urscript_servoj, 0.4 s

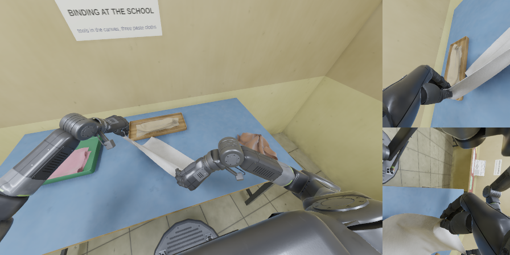R joints 18 44 -39 137 68 -67 -84, 284 -54 169, 56 36 -75, -63 77 -11, 0, tips 14 39 125, 21 53 126, 4 53 127, -12 47 121, -27 49 110. L joints 51 42 -50 99 52 -61 -10, 554 178 194, 29 14 -95, -64 77 -8, 0, tips 16 -44 125, 22 -55 127, 4 -49 126, -13 -47 122, -28 -49 109. Torso joints 380. Base. Camera 69 -22 672, 66 -19 -72, -27 -96 0
servoj([0.3122, 0.7615, -0.6815, 2.3882, 1.1877, -1.1709, -1.4679]) # right
rq_move(255) # right
set_thumb([0.014, 0.039, 0.125]) # right
set_index([0.021, 0.053, 0.126]) # right
set_middle([0.004, 0.053, 0.127]) # right
set_ring([-0.012, 0.047, 0.121]) # right
set_little([-0.027, 0.049, 0.110]) # right
servoj([0.8876, 0.7326, -0.8749, 1.7331, 0.9006, -1.0597, -0.1804]) # left
rq_move(255) # left
set_thumb([0.016, -0.044, 0.125]) # left
set_index([0.022, -0.055, 0.127]) # left
set_middle([0.004, -0.049, 0.126]) # left
set_ring([-0.013, -0.047, 0.122]) # left
set_little([-0.028, -0.049, 0.109]) # left
set_torso([0.380])
set_base([0.000, 0.000, 0.0000])

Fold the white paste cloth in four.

servoj([0.2871, 0.6652, -0.7953, 2.3887, 1.0201, -1.2153, -1.3760]) # right
set_thumb([0.017, 0.058, 0.119]) # right
set_index([0.021, 0.044, 0.122]) # right
set_middle([0.005, 0.044, 0.123]) # right
set_ring([-0.012, 0.047, 0.122]) # right
servoj([0.7870, 0.8365, -0.8579, 1.8009, 0.9105, -0.9816, -0.1936]) # left
set_thumb([0.016, -0.063, 0.118]) # left
set_index([0.020, -0.043, 0.123]) # left
set_middle([0.004, -0.043, 0.123]) # left
set_base([0.000, 0.000, 0.0002])
